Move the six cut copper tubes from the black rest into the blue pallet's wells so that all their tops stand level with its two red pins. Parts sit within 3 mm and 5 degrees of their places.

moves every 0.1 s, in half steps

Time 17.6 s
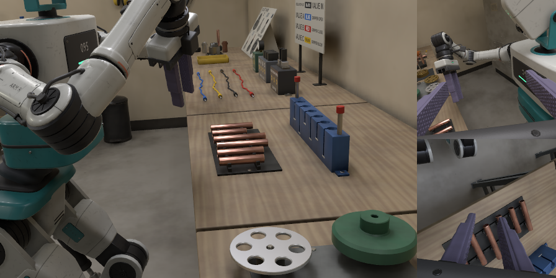C519 R480556484502587549543455578037e442543405 L467498556466521408406501535128e451545638

R562548530444456446500e552440547
R566550533443456449500e553446557
R570554538442458453500e550448567
R565562538453468466500e543472563
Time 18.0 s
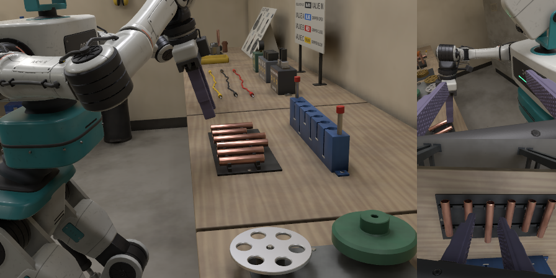C519 R496569493529595509498491600037e454531417 L467498556466521408406501535128e451545638

R557568534472480483497e533506554
R543560524488492492497
R524542512498498494497
R510522505
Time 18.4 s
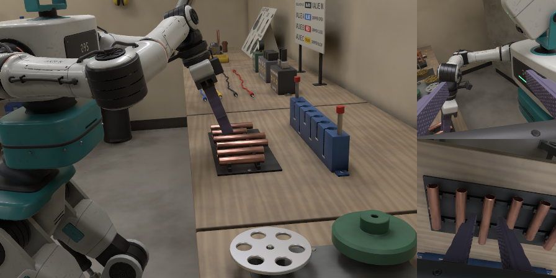C519 R503580497534594502491501600034e459533426 L467498556466521408406501535128e451545638

R503508503502500499500
R501502502
hold
hold
hold
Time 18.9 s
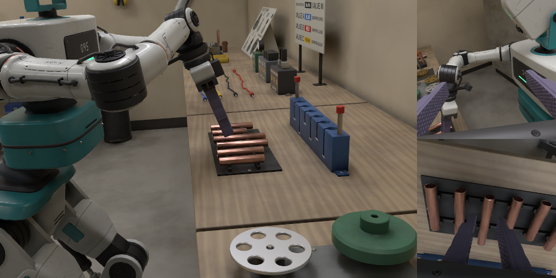C519 R504581497534594503491500600034e458534426 L467498556466521408406501535128e451545638

R504510500
R509524501
R515540501
R518546502
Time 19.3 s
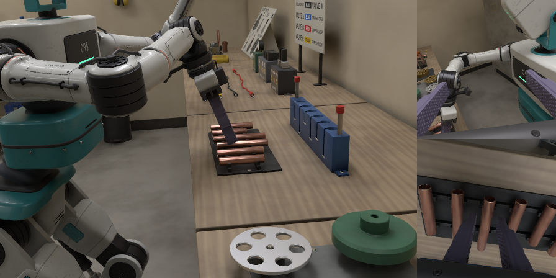C519 R506587497534594503492500600034e458536426 L467498556466521408406501535128e451545638

R513538501
R509522501
hold
hold
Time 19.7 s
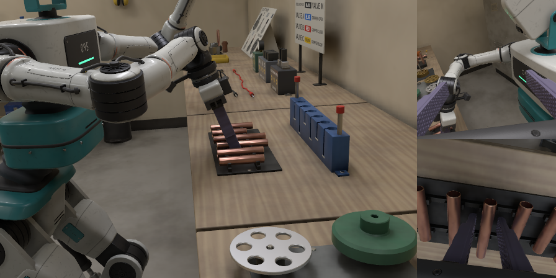C519 R508591498534594503491500600034e459539426 L467498556466521408406501535128e451545638

R500500500500500500466
hold
hold
hold
hold
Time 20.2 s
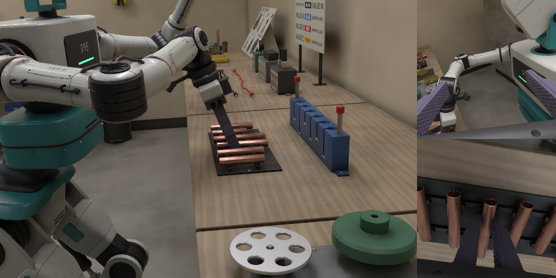C519 R508591497534594503492500600018e459539426 L467498556466521408406501535128e451545638

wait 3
R500492500
R500480500502504499500
R506456498507516495500
R510434492515534490500
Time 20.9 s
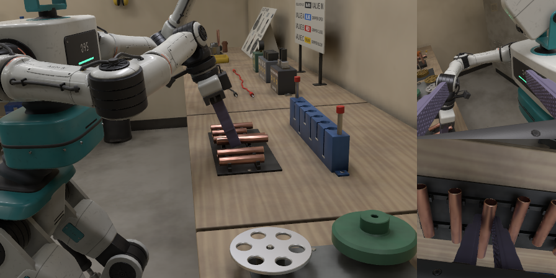C519 R508587497535594503497498600018e459537426 L467498556466521408406501535128e451545638

R520426486530560484500
R531430480544580480500
R542436474554588478500
R547442472560586478500
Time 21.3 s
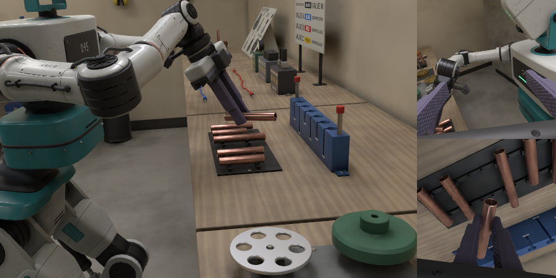C519 R514571493551586507546466582018e456535421 L467498556466521408406501535128e451545638

R552448472567582479500
R555452471571580480500e480538475
R559458470577576482500
R561462469580570485500
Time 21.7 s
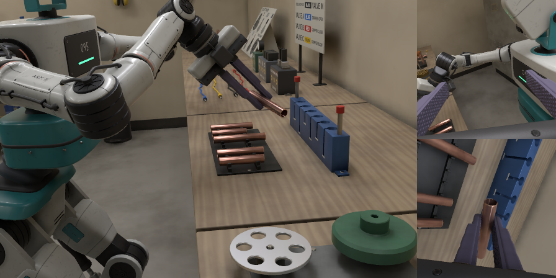C519 R526561487568572513570430516018e452543415 L467498556466521408406501535128e451545638

R564464470585566488500
R566468471589562488500
R569472474592556489500
R570476476593550493500
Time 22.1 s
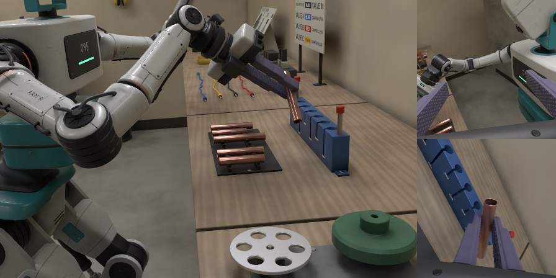C519 R541554481581554521554442439018e447554414 L467498556466521408406501535128e451545638

R572480482596544494500
R575486485594538495500
R573498490570526498500
R563510498538514499500
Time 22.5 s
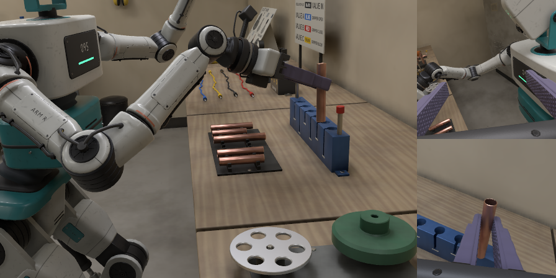C519 R555551477589538527533489406018e446566420 L467498556466521408406501535128e451545638

R537514503516506498500
R512516504
hold
hold
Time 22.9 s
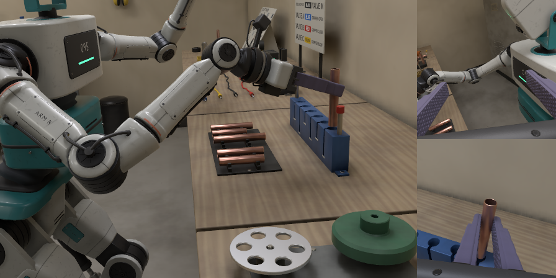C519 R562554477590534527529500404018e447568423 L467498556466521408406501535128e451545638

hold
hold
R498504501
R498508501
R500514500
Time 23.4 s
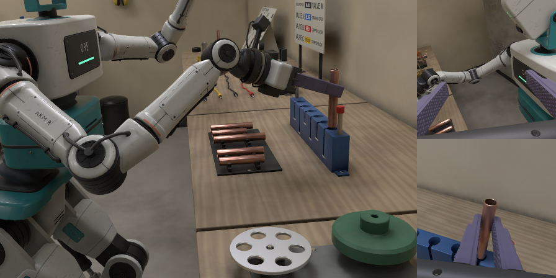C519 R562555477590534527529500404018e447569422 L467498556466521408406501535128e451545638

R500518500
R500514500
hold
hold
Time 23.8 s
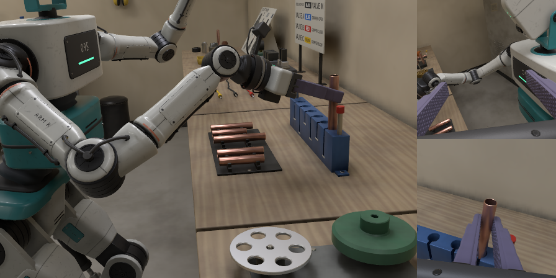C519 R562558477590534527529500404018e446570422 L467498556466521408406501535128e451545638

R500514500
R500528500
R500542500
R500548500
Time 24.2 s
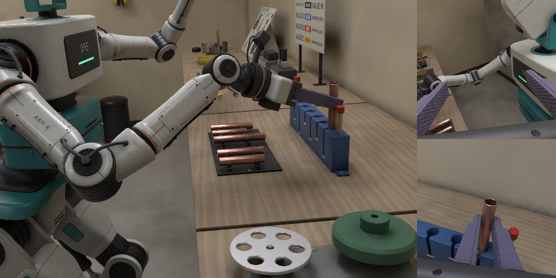C519 R562563477590534527529500404018e444573423 L467498556466521408406501535128e451545638

R500544500
R500534500
R500522500
R500512500500500500517
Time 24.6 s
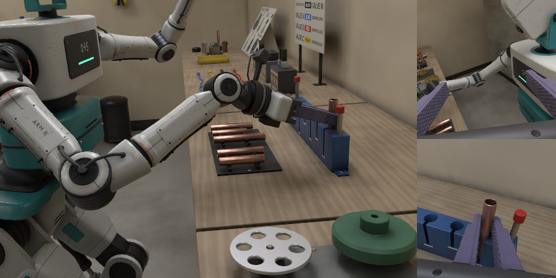C519 R562571477590534527529500404018e442576423 L467498556466521408406501535128e451545638

hold
hold
hold
hold
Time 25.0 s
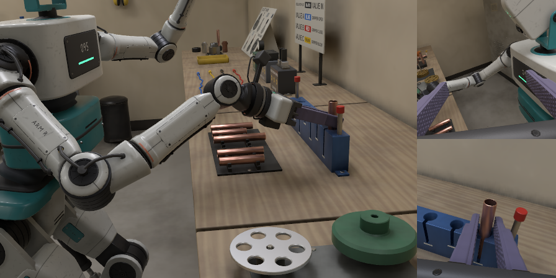C519 R562571477590534527529500404034e441576423 L467498556466521408406501535128e451545638

hold
hold
hold
R485494495
R466488489499500503500
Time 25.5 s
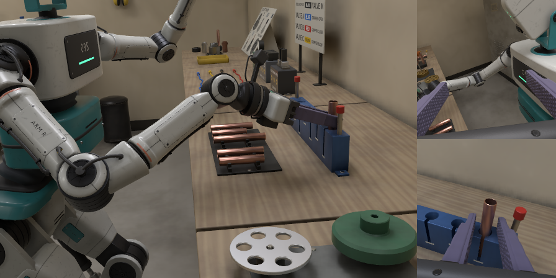C519 R559570476590535527529500404035e441576422 L467498556466521408406501535128e451545638

R436482483497502510500
R408476481494506519500
R383484484490510542500e504442454
R369494487487514562500e537416473
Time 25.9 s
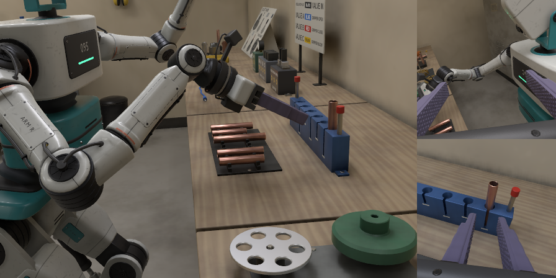C519 R538566473581555520523501403035e438571414 L467498556466521408406501535128e451545638

R361508488484518572500e553422504
R357524495485516574500e551422511
R371542499488514571500e537424503
R395556499491514563500e523438498
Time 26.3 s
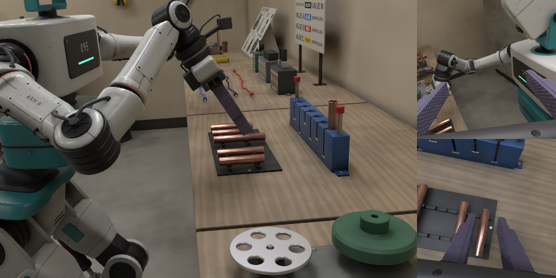C519 R510573472546589505511500401035e447555414 L467498556466521408406501535128e451545638

R438556500494510541500e509460495
R479542501497504520500e502478493
R498524501e498490494
R500508500
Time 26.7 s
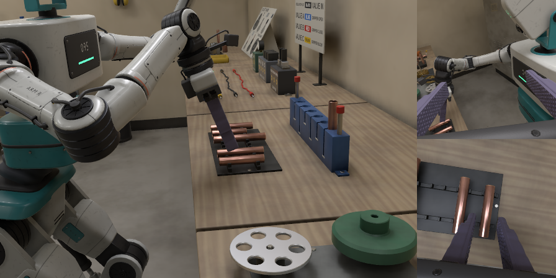C519 R505581472533594502508500400035e448549412 L467498556466521408406501535128e451545638

hold
hold
R504510500
R509522501e495498493
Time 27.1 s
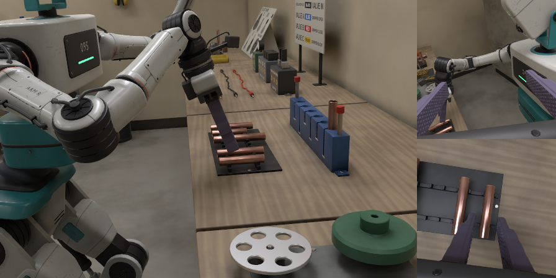C519 R505582472533594503508500400035e447550412 L467498556466521408406501535128e451545638

R513540501e495494491
R517548500502502499500
R513538501
R509522501
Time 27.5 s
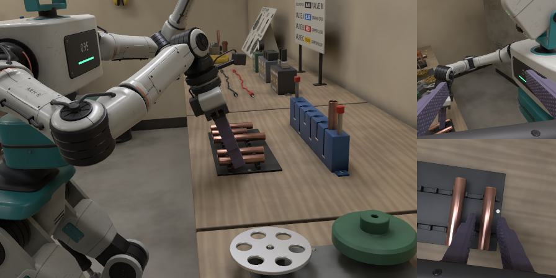C519 R508591472533594503507500400035e446551411 L467498556466521408406501535128e451545638

hold
R500502500
R500500500499500498465
hold
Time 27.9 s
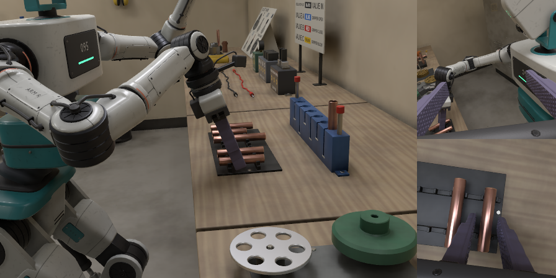C519 R509591472534594503508500400035e446551411 L467498556466521408406501535128e451545638

hold
hold
hold
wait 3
R500492500
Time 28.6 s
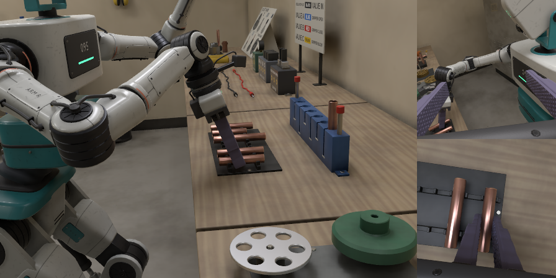C519 R509591472534594503508500400018e446551411 L467498556466521408406501535128e451545638

R500480500500496500500
R503458503494480496500
R508440505488460490500
R516436509478436481500
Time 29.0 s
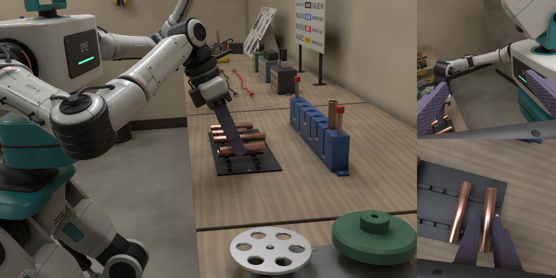C519 R509585473536593503518497402018e447547411 L467498556466521408406501535128e451545638

R523442511469416473500
R531448514462406467500
R536452516460406466500
R543458518455408465500
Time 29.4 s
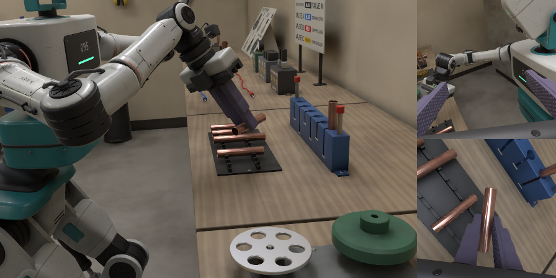C519 R516571476553584510572462442018e446541408 L467498556466521408406501535128e451545638

R546462521452410462500
R548464521449414459500
R551468522446416458500
R554472520443420455500
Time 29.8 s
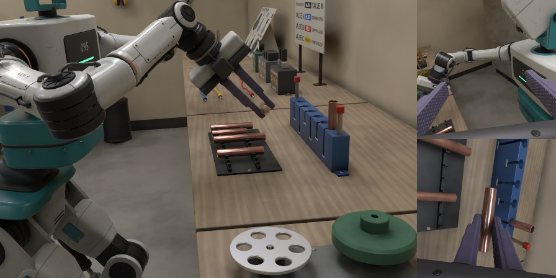C519 R525564480565574518574433505018e445538407 L467498556466521408406501535128e451545638

R554476520442422453500
R554478520439426450500
R557480521437430446500
R561482520435434445500
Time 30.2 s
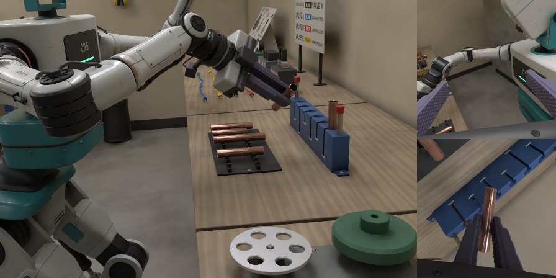C519 R539559485577556530519435574018e444537406 L467498556466521408406501535128e451545638

R560486518433438442500
R562490518433442440500
R563494515437448440500e510490509
R564504510454464455500
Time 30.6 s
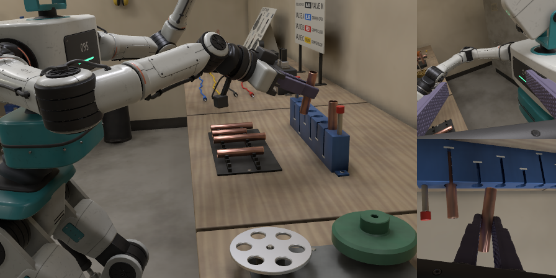C519 R552557489582539542462483591018e445536407 L467498556466521408406501535128e451545638

R558512508472480472500
R536516504489492487500
R511516502497498497500
R500510500
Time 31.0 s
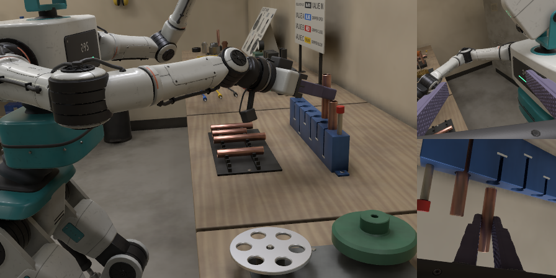C519 R560559490583534545452500588018e448536410 L467498556466521408406501535128e451545638

hold
hold
hold
R501504502
R501508502
